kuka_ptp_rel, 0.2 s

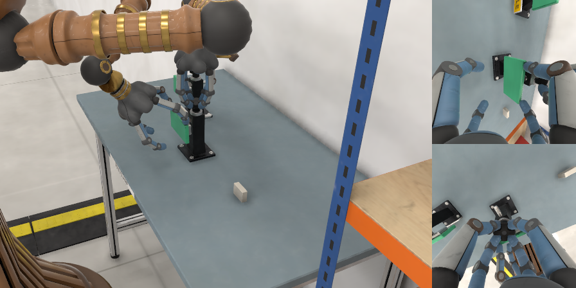R joints 35 96 -98 114 92 -80 -117, 596 -70 185, 0 0 -100, -96 -27 0, 27, tips 0 -23 181, 24 0 180, 0 24 180, -23 0 181. L joints 2 96 -120 134 43 -96 4, 496 -72 123, 67 0 -74, 52 71 48, 121, tips 0 70 180, 70 0 179, 0 -70 179, -70 0 179. Torso joints 380. Base. Camera 45 -1270 826, 39 76 -52, 89 -45 2

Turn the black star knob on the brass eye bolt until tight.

R: GRIP(12.2)
R: SET_thumb({thumb_x 0.0, thumb_y 3.3, thumb_z -2.5})
R: SET_index({index_x 1.3, index_y 0.1, index_z -2.6})
R: SET_middle({middle_x 0.2, middle_y 2.3, middle_z -2.6})
R: SET_ring({ring_x 4.0, ring_y 0.3, ring_z -3.5})
L: GRIP(119.1)
L: SET_ring({ring_x 0.2, ring_y 1.1, ring_z 0.0})
